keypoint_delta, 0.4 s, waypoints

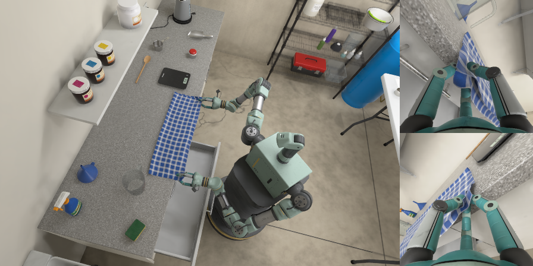R 157 1427 1108, -98 9 19, 14 96 26, 3, tips 0 -10 149, 8 5 149, -9 5 149. L 22 1438 529, -97 6 23, -6 -100 2, 0, tips 0 9 148, 5 -6 145, -4 -5 147. Camera 2348, 9 86 50, 99 -10 0

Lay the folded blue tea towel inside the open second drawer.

R499497501497475492504526505t500525485i472484478m529483478 L501497500497463501502539499t500468478i470520472m532521468
